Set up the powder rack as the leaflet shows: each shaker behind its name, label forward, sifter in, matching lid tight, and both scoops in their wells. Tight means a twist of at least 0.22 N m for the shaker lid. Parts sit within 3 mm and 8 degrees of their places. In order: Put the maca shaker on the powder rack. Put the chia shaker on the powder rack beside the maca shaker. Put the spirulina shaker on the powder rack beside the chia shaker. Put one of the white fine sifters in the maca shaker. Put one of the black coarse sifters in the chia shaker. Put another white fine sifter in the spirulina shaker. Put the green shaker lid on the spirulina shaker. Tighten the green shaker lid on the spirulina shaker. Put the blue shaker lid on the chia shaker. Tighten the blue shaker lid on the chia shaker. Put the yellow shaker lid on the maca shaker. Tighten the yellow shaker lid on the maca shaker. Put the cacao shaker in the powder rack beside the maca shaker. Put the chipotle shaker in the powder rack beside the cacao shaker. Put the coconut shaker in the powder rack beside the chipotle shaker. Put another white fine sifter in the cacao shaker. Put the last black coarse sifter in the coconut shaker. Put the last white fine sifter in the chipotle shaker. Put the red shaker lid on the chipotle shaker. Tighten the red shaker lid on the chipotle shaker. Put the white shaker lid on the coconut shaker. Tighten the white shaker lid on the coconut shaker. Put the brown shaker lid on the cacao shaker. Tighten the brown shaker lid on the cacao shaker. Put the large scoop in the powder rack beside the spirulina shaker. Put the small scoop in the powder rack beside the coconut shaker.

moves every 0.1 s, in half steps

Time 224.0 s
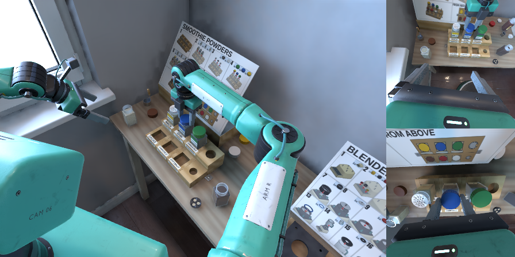C549 R497674411500600499567499426047e552617336 L428643393553579533553500415110e309598350

R501502498502592499500
R501502498500592500500
R501500498500594500500
R501500498500594500500
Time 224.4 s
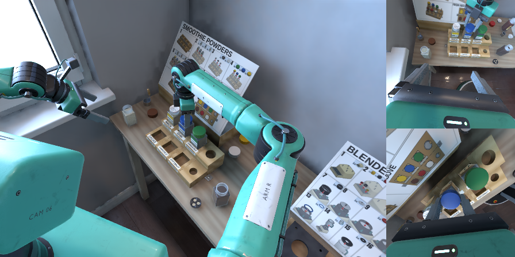C549 R497674411500600499504499400047e552618336 L428643393553579533553500415110e309598350

R501500498502592499500
R501502498502590499500
R501502498500592500500
R501500498500592500500
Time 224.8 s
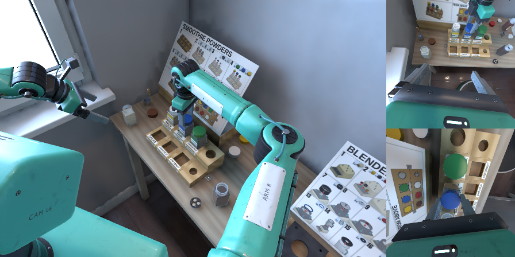C549 R497674411500600499438500422047e552618336 L428643393553579533553500415110e309598350

R501500498502592499500
R501502498502592499500
R501502498500592500500
R501500498500592500500
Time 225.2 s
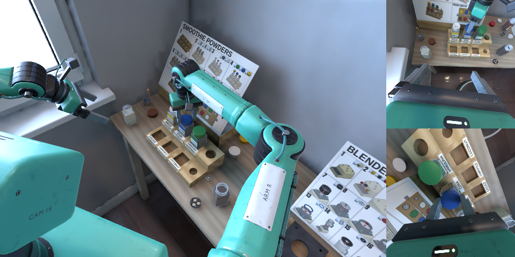C549 R497674411500600500402500480047e553619336 L428643393553579533553500415110e309598350

R501500498502592499500
R501502498502592499500
R501502498500592500500
R501500498500592500500
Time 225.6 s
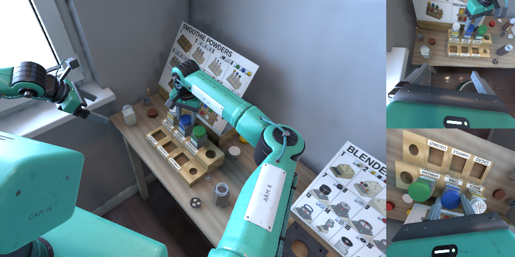C549 R497674411500600500412500548047e553620336 L428643393553579533553500415110e309598350

R501502498500592500500
R501502498500590500500
R501500498500592500500
R501500498500592500500
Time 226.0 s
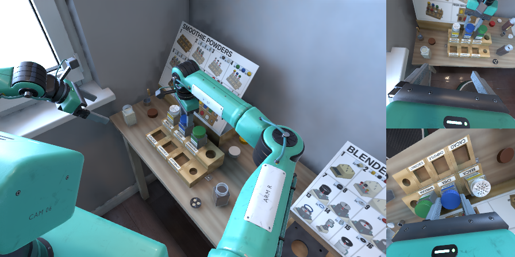C549 R497674411500600500465500594047e553621336 L428643393553579533553500415110e309598350

R501502498500590500500
R501502498500592500500
R501500498500582500500
R501500498500564500500
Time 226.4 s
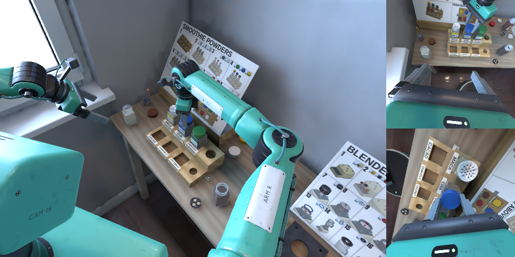C549 R497674411500600500530500595047e553621336 L428643393553579533553500415110e309598350

R501500498500538500500
R501500498500516500500
R501500498500504500500
hold
